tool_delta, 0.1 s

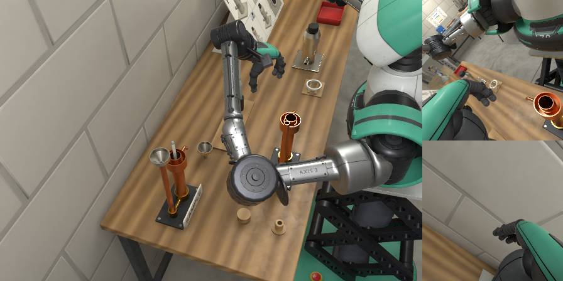R 13 638 1133, 0 100 0, -94 0 35, 96, tips 15 -12 123, 21 106 124, 4 106 125, -13 107 122, -28 104 102. L 112 722 817, 4 100 2, -77 5 -64, 69, tips 15 -5 124, 24 -89 125, 6 -89 125, -10 -40 64, -21 -39 57. Camera 1009, -4 76 65, 100 5 0

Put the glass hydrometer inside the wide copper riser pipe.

R500499500500500500500 L444479498500499500527t501516499i500486500m500484500r500500502l500500501
